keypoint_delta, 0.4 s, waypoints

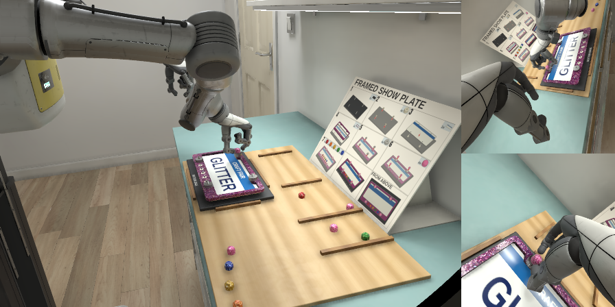R -9 443 1064, 1 100 1, 84 -1 54, 12, tips 17 32 122, 17 73 124, 7 47 71, -12 46 63. L -195 289 1235, 0 100 0, -84 0 54, 18, tips 16 -27 122, 17 -75 124, 7 -47 80, -11 -43 72. Base. Camera 500, -3 39 92, 100 7 0

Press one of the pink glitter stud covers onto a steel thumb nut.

R502495501497500499505500503t500498500i500499500m500500508r500498508 L500500500504500497496500502t500500500i499500500m500500501r500500500 B500500500
